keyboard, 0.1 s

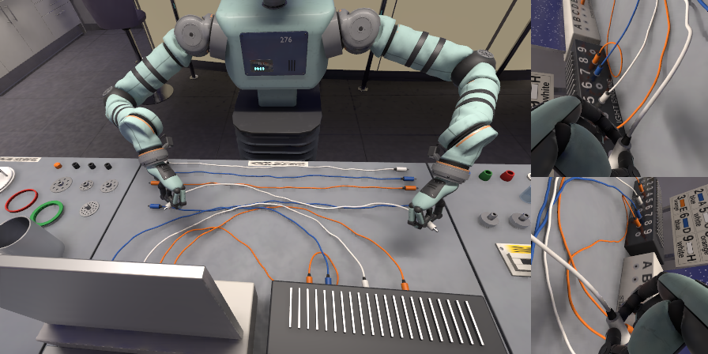R -267 529 374, -25 91 -34, 81 1 -58, 3, tips 15 28 90, 16 48 92, 5 37 53. L 328 529 298, 27 89 -37, 90 -10 41, 3, tips 15 -27 90, 15 -49 91, 5 -38 53. Base. Camera 634, -4 75 65, 100 6 0

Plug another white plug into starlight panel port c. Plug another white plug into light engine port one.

R> d9 r1 s9 q2 x3 L> d1 r1 s5 e2 x3
